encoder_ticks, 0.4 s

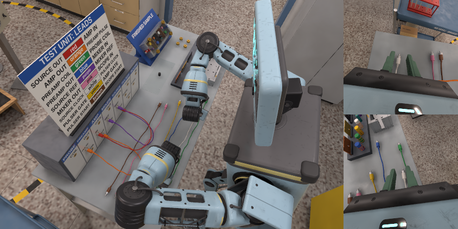R joints 118 19 -127 125 -87 101 19, 302 -234 926, -7 -71 -70, -100 10 0, 27. L joints 117 27 -127 125 -101 105 4, 348 271 923, 7 72 -69, 100 -9 0, 32. Torso joints 467. Base. Camera 256 506 1895, 14 -55 -82, -92 -38 10
3395,2265,603,3471,1063,3192,2263,27,3377,2359,608,3473,898,3244,2091,32,467,0,0,2048

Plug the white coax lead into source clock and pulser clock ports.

3339,2248,570,3417,1005,3168,2251,27,3319,2346,575,3433,840,3214,2101,32,467,0,0,2048
